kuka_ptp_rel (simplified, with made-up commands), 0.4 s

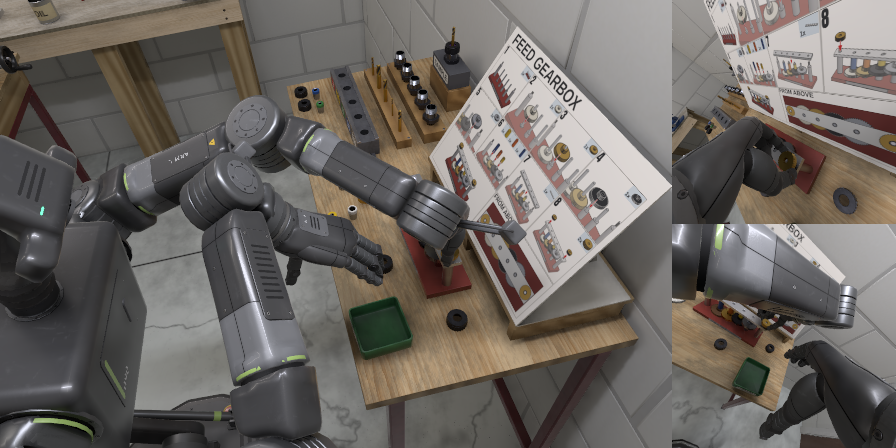R joints 117 15 -68 107 -104 111 -94, 437 9 210, 0 0 -100, 100 0 0, 96, tips 15 -12 123, 21 106 124, 4 106 125, -13 107 122, -28 104 102. L joints 120 3 -107 57 81 -102 109, 637 84 108, 0 0 -100, -47 -88 0, 13, tips 15 -27 124, 15 -65 126, 7 -45 62, -10 -43 55, -22 -42 51. Torso joints 184. Base. Camera 440 -418 782, 2 67 -74, 98 -14 -10

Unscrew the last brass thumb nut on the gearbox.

L: PTP_REL {A1 0.51, A2 2.89, A3 0.70, A4 5.11, A5 -1.57, A6 3.33, A7 -4.08}
L: GRIP(15.7)
L: SET_thumb({thumb_x -1.1, thumb_y 13.4, thumb_z 2.6})
L: SET_index({index_x -1.8, index_y -14.5, index_z 3.5})
